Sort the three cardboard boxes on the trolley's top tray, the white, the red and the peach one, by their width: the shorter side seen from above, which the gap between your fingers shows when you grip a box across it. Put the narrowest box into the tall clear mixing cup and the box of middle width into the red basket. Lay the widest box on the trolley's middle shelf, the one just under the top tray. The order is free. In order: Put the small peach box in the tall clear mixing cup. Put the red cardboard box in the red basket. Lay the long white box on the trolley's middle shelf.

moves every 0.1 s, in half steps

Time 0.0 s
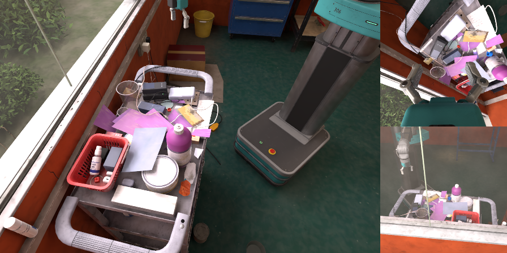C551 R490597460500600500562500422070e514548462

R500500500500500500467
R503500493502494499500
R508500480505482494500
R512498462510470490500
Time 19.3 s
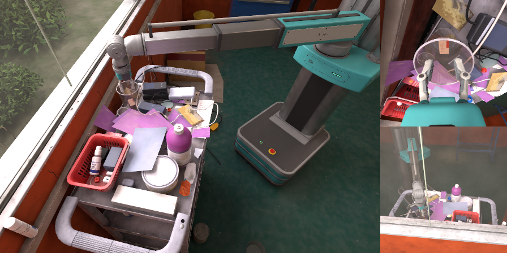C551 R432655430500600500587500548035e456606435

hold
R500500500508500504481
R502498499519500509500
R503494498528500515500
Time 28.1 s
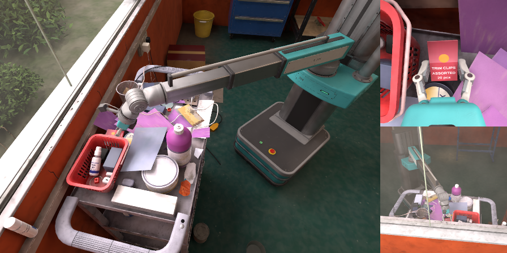C551 R427672380445582484497517599045e476632397

R504470509491504526500
R501472509494504526500
R501472509496502522500
R502478506498502518500
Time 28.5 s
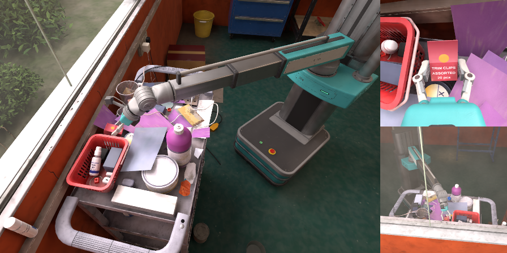C551 R427667382432571482496520598045e483632400

R503484505499502513500
R501492502
R500496500500500503500
R500498500
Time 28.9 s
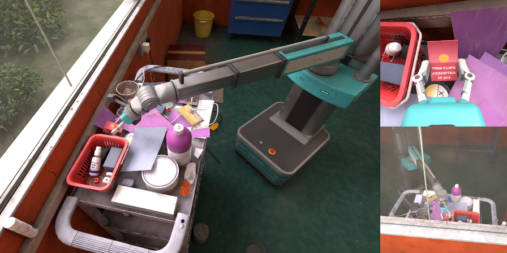C551 R428665382428567482495521598045e486632400

hold
hold
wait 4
R500494500
R500484500e500484500
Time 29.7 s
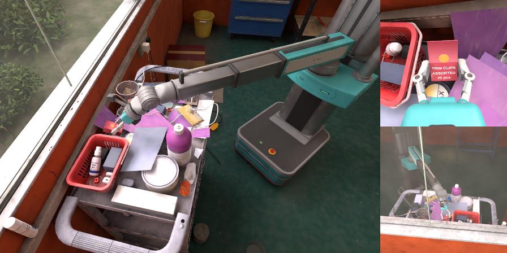C551 R428664383428567483495521598045e486631400

R501468502e500470500
R501454502e503460500
R500442500e506456501
R500442500e506456501
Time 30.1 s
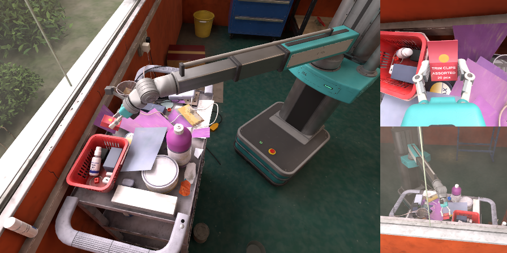C551 R428654383427566482495521598045e486623401

R500444500e503456500
R500448500e500456500
R500448500e500456500
R500452500e500456500
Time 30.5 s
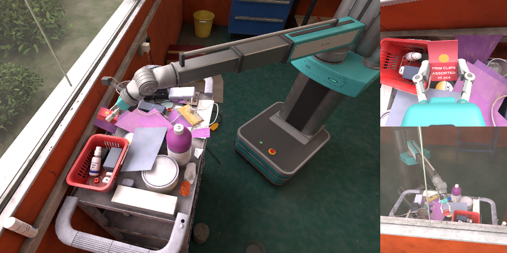C551 R428644383427566482495521598045e486613401

R500462500e496458498
R500478500e497476500
hold
hold
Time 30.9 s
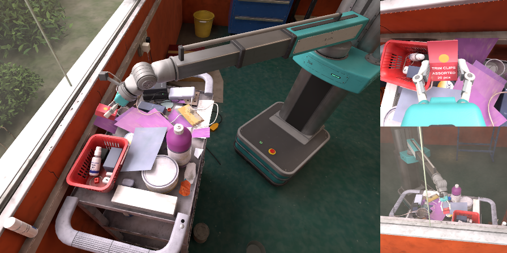C551 R428640383428567483495521598045e486607400

hold
hold
R502506486501502494500
R504514470502506489500
R504522451506508484500
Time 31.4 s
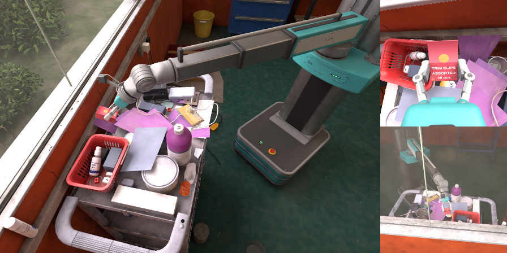C551 R428642379430570484498520598045e485608397

R505528441508510477500
R506530435509510474500
R506528435510508476500
R506524435510508476500
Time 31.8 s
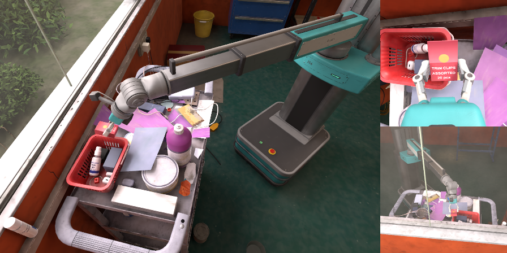C551 R429648366443582494508513599045e479608380

R507522434509508474500
R506518439510508476500
R505514445509506479500
R503512456507504483500
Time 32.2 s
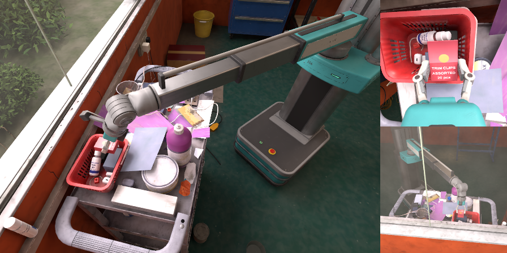C551 R431652353458591503515503599045e473608363

R503508469505502487500
R503504483
hold
hold
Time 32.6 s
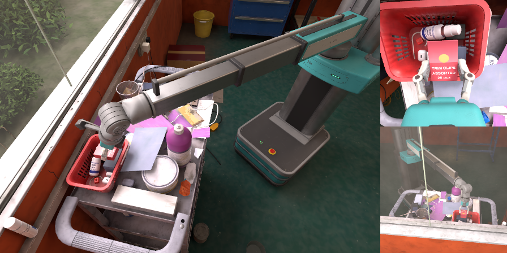C551 R431653348463593506516500599045e470608358

hold
hold
R500510500e498510501
R500526500e498526501
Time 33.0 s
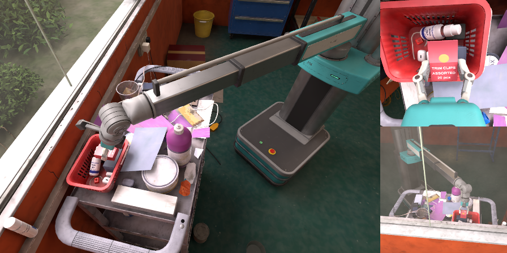C551 R431655348463593506516500599045e470609358

R500540500e498538501
R500542500e500544500
R501536502e500536500
R500520500e500520500
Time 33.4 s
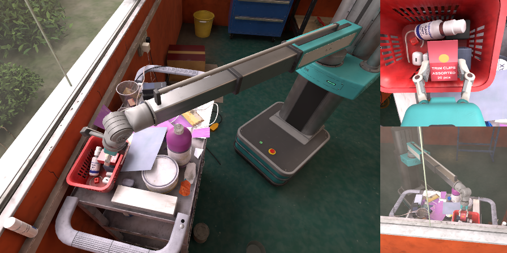C551 R431663348463593506516500599045e470617358

hold
hold
R501498502
hold
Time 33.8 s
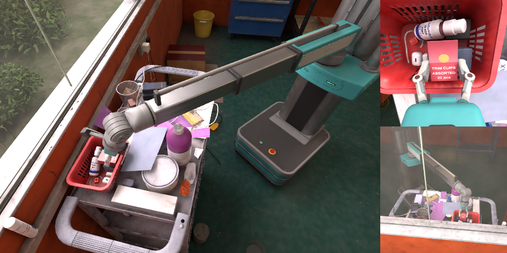C551 R431663348463593506516500599045e470618358

R500500500500500500515
R500500500500500500509
hold
hold
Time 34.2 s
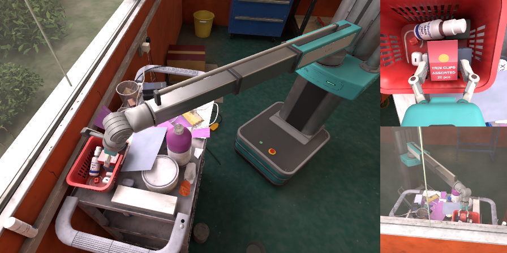C551 R431663348463593506516500599054e470618358

hold
hold
R500496500
R500486500e500486500
R500470500e500470500
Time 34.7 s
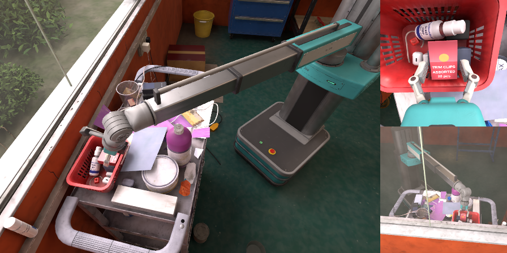C551 R431661348463593506516500599054e470617358

R500458500e500460500
R500456500e500456500
R500466500e500466500
R500482500e500482500
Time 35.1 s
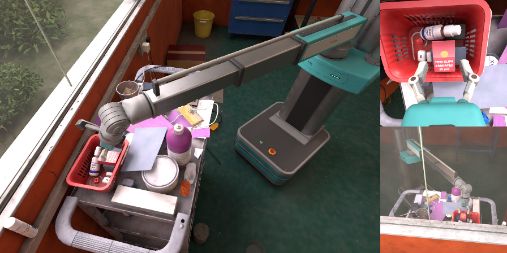C551 R431654348463593506516500599054e470608358

hold
hold
hold
hold
R518498490500500503516
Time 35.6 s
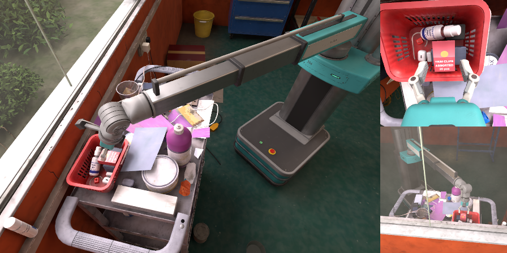C551 R431653348463593506516500599054e470608358

R537494476500500507500
R558490461502502510500
R573488451503502515500
R580488446503502515500
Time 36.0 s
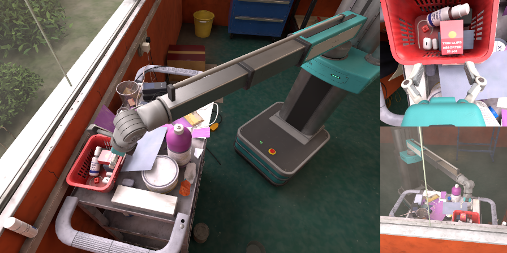C551 R440652342458590507517500599067e484608351

R581486448503502515500
R579486449503500515500
R581484448502500516500
R580484446502502516500
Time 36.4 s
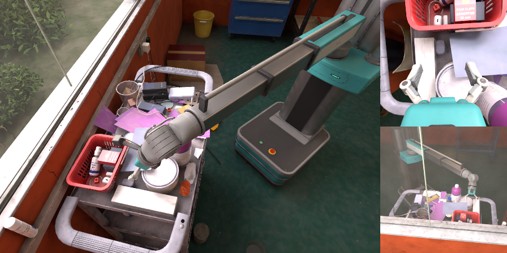C551 R460649329446584509517500598070e505608340

R578484448503502515500
R578484448503502515500
R576482449503502515500
R573484451503500515500
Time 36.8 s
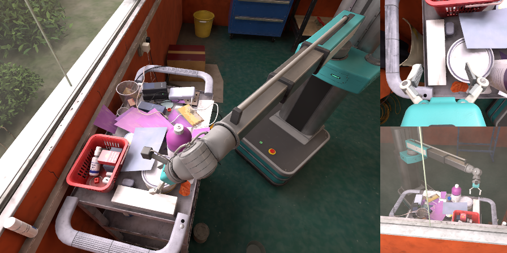C551 R477645318437577512519500598070e525608330

R567484456504500512500
R552488466502500510500
R537492476502500506500
R519496489
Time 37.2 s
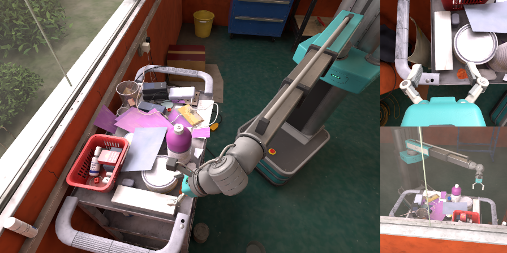C551 R488643311431572513519500598070e539608322

R505498497
R500498500498500501500
hold
R500500500500500500500
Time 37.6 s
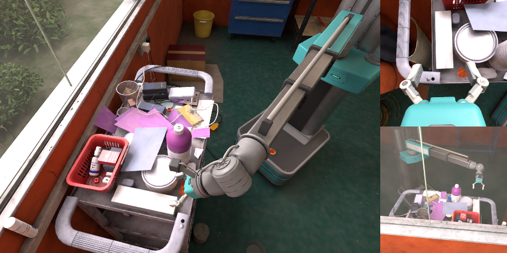C551 R490642310430571513519500598070e540608322

hold
R500508500e499508498
R500522500e500524500
R500538500e499536498
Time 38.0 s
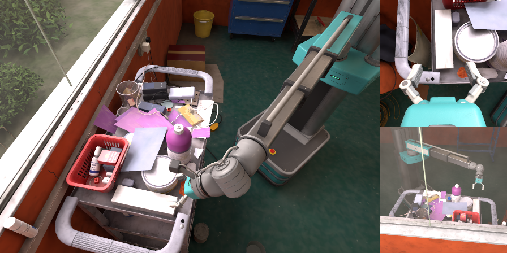C551 R490645310431571513519500598070e539610322

R500550500e497544500
R500558500e494544499
R500556500e494544499
R500552500e499544498
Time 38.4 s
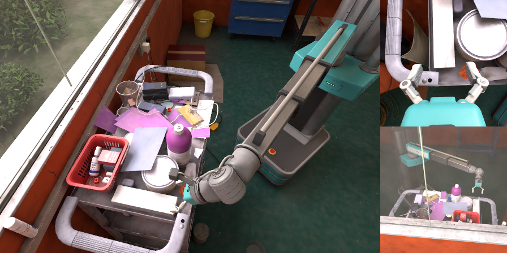C551 R489655310432572513519500598070e539620322

R500550500e500544500
R500550500e500544500
R500544500e502544499
R501532502e504538499
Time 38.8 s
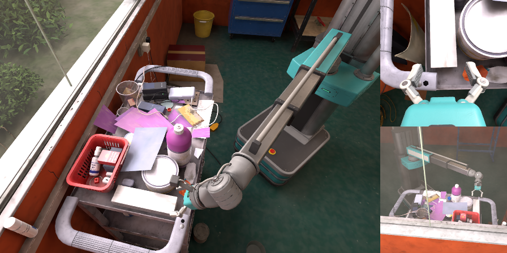C551 R489665310431572513519500598070e539630322

R500516500e504520499
R500502500
hold
hold
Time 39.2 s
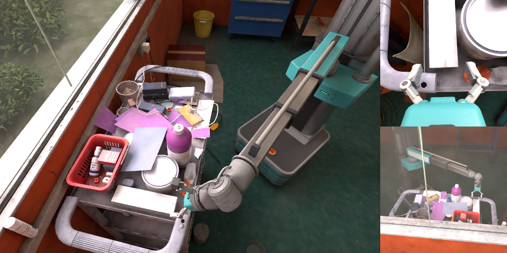C551 R489667310431571513519500598070e539633322

hold
R496504501499500496500
R490508502499500491500
R481512504499500488500
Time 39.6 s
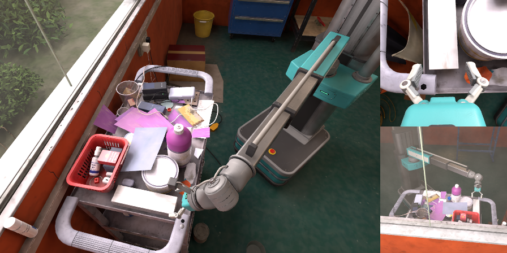C551 R488668310434574513519500598070e537632322

R479516505497500485500
R481520504496500483500
R488520504497500482500
R494518502497500482500
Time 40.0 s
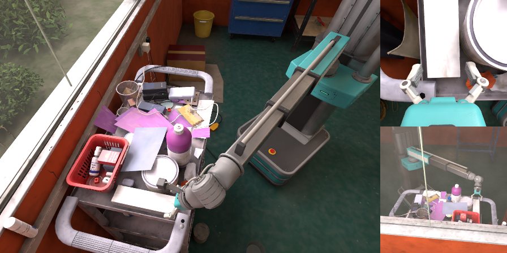C551 R484672311443582511519500598070e530632323

R494514502496500483500
R496510501496500488500
R498508501499500491500
R500504500
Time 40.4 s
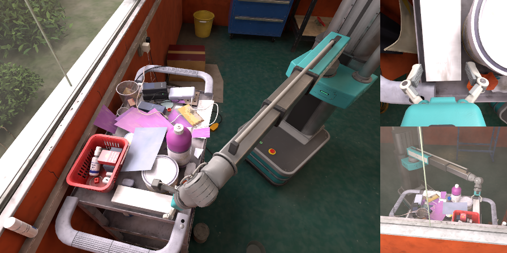C551 R484674311450586510519500598070e525632324

hold
R500500500
R500500500500500500460
R500500500500500500460
R500500500500500500460
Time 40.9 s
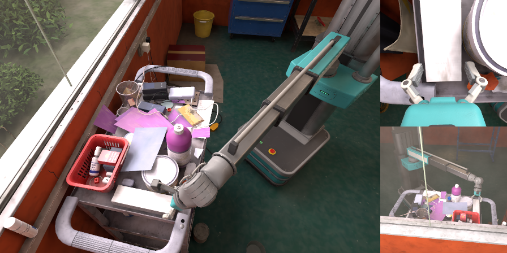C551 R484675311451586510519500598068e525632324

R500500500500500500460
R500500500500500500460
R500500500500500500490
R500500500500500500490
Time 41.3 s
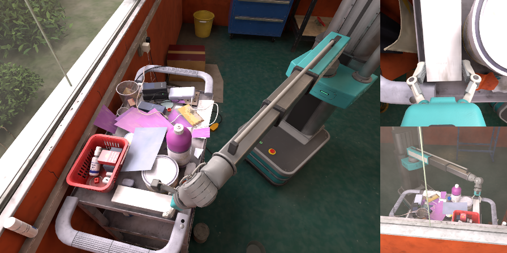C551 R484675311451586510519500598057e525632324

R500500500500500500490
hold
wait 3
R500496500
R500484500e500484500
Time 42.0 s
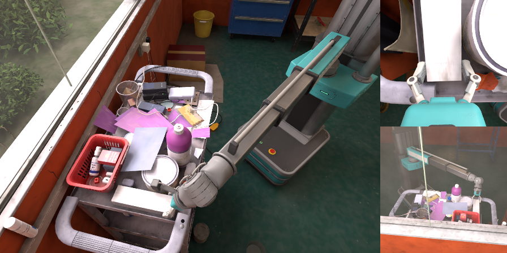C551 R484675311451587510519500598057e525632324

R501464502e500468500
R501450502e503456500
R500442500e504454499
R500440500e506456498
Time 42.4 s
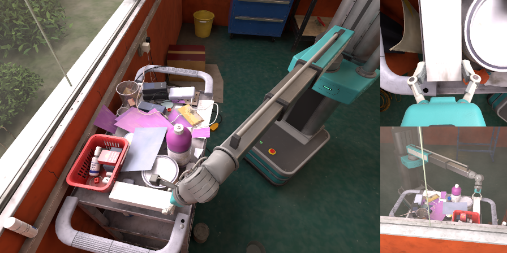C551 R484666311450586510519500598057e525624324

R500444500e504456499
R500452500e498456501
R500466500e496464501
hold
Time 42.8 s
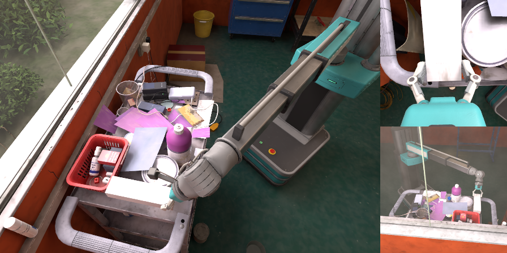C551 R484657311451587510519500598056e525614324

hold
hold
hold
hold
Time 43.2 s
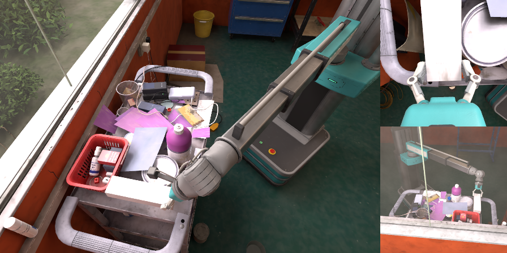C551 R484657311451587510519500598057e525614324

R522498497
R547498491
R576496486
R592498484
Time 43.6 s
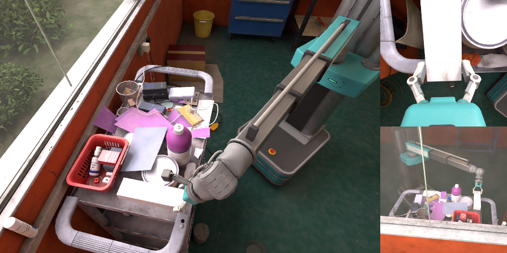C551 R495656309451586510519500598057e533614323

R603498484
R604498488
R604498498
R605498510500502500500
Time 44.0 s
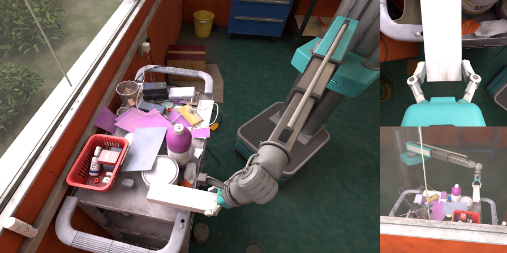C551 R518656307451586510519500598057e554614322

R602498524
R599498533500502500500
R594498544500502500500
R590498552500504500500
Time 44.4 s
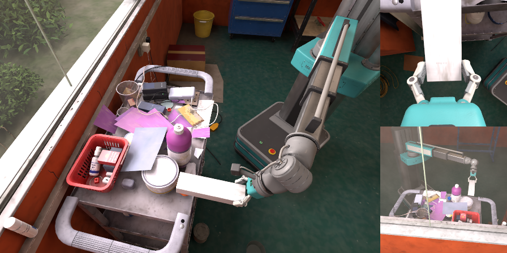C551 R539656315451586511521500598057e575614329

R587498558
R584498561500504500500
R579500557
R572500550501502502500
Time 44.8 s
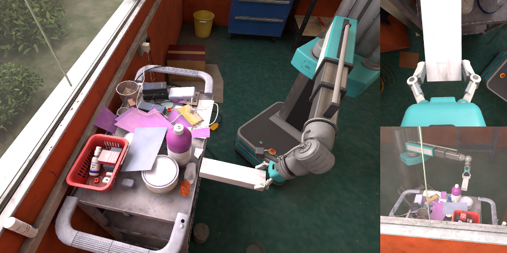C551 R557656328451586511523500597057e592614342

R555500540
R540500528500502500500
R520500515
hold
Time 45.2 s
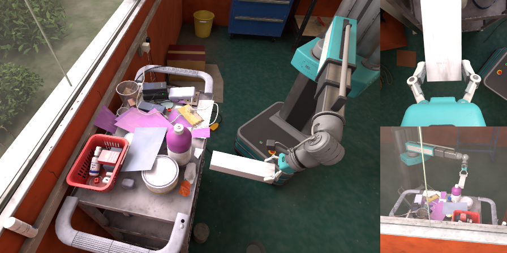C551 R564656333451586512524500597057e600614349

hold
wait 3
R500500500
R500506500e500506500
R500514500e500516500
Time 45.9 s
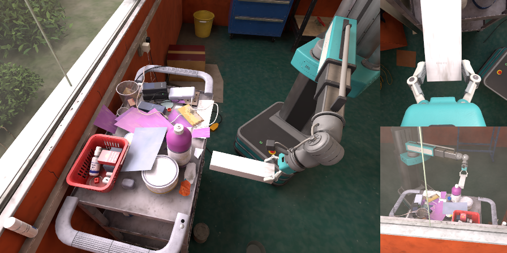C551 R564657333451586512524500597057e600615349

R500522500e500522500
R500528500e500528500
R500534500e500536500
R500542500e500540500
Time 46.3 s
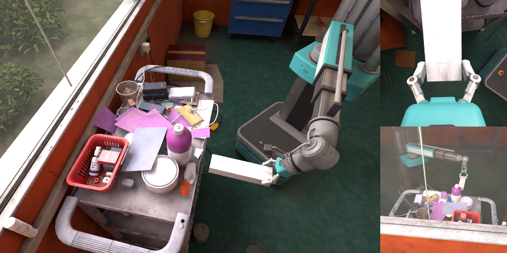C551 R564663333451586512524500597057e600621349

R500548500e497544500
R500554500e496544501
R501554502e496544501
R501554502e498544501
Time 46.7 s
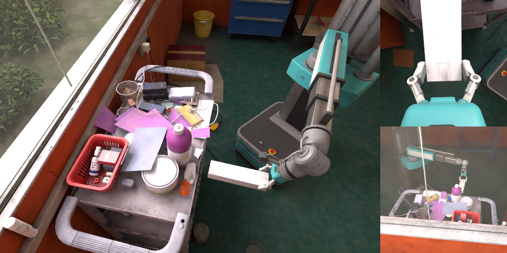C551 R564673333452587512525500597057e599631349

R500554500e499544498
R500552500e499544498
R500554500e499544498
R502554499e499544498
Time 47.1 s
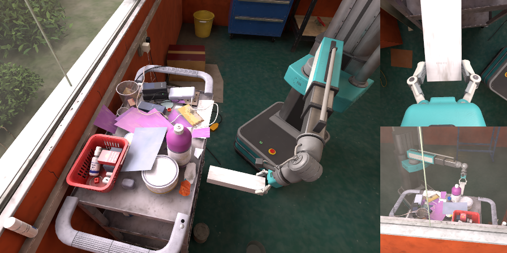C551 R564683333453587512525500597057e599641349

R500552500e499544498
R500552500e500544500
R500554500e500544500
R500554500e500544500
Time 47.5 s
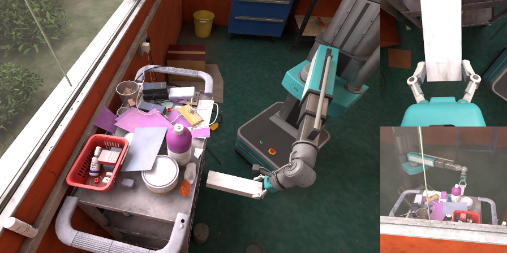C551 R564693333453587512524500597057e599651349

R501550502e502544499
R501550502e502544499
R502552499e499544498
R500552500e499544498
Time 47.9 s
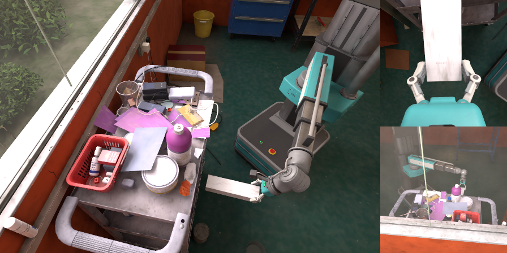C551 R564703333452587512524500597057e599661349

R500552500e499544498
R500552500e499544498
R500552500e499544498
R500554500e499544498
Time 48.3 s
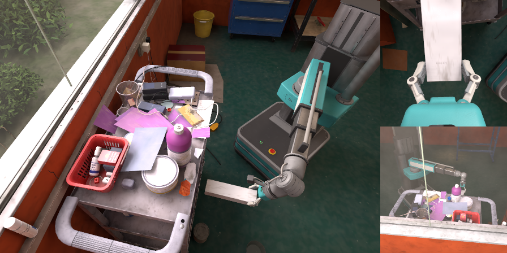C551 R564713333452587512524500597057e599671349

R500552500e500544500
R500552500e500544500
R500552500e502544499
R500552500e500544500
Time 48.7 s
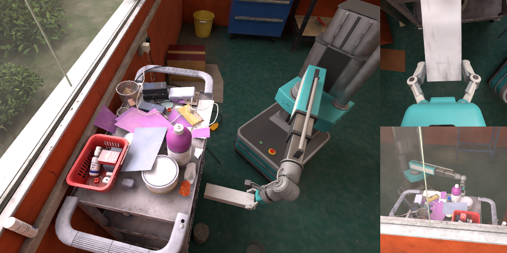C551 R564722333452587512524500597057e599681349

R500552500e500544500
R500552500e500544500
R502552499e500544500
R503550500e502544499
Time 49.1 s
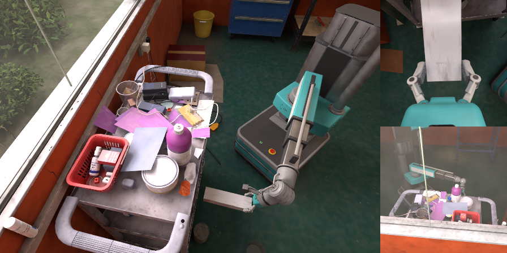C551 R564733333452587512524500597057e599691349

R501546502e503544500
R500538500e504542499
R500526500e503530498
R500516500e502518499
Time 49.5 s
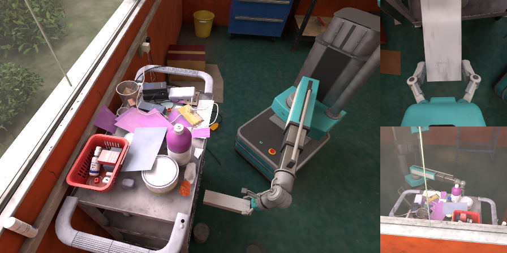C551 R564741333451586512524500597057e600699349

Re499508498
R500502500
hold
hold
hold
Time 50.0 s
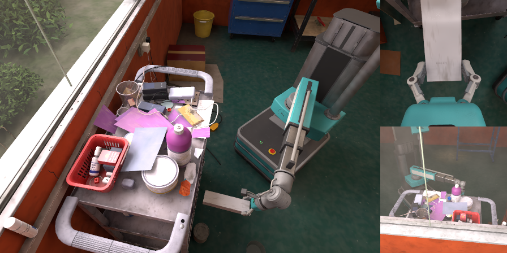C551 R564743333451586512524500597057e600700349

R479498508
R452498515
R426498523
R407498528
